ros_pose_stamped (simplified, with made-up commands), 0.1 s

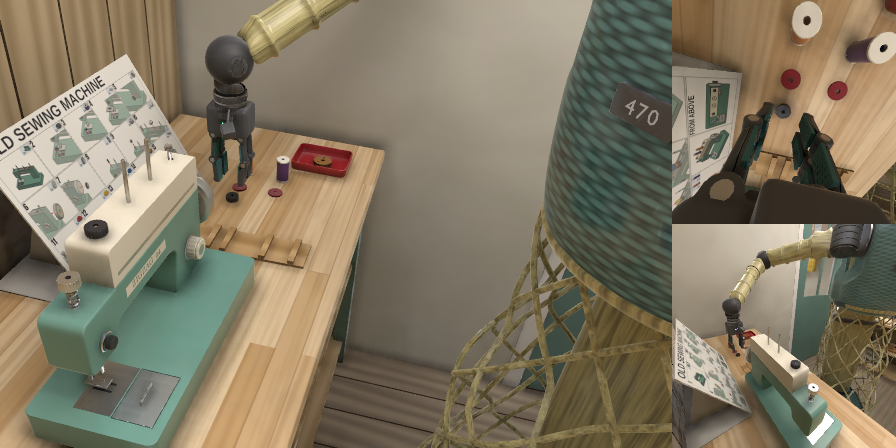R 305 -730 74, -1 0 -100, -77 64 1, 37. Base. Camera 634 264 694, -41 -70 -58, -89 45 9
pose: {position: {x: 0.3045, y: -0.7295, z: 0.0738}, orientation: {x: 0.425, y: -0.905, z: -0.001, w: 0.003}}
gripper: {position: 0.0373}
base: {forward: 0.0000, left: 0.0000, turn_left: 0.000}

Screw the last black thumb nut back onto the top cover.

pose: {position: {x: 0.3057, y: -0.7307, z: 0.0505}, orientation: {x: 0.424, y: -0.906, z: 0.000, w: 0.002}}
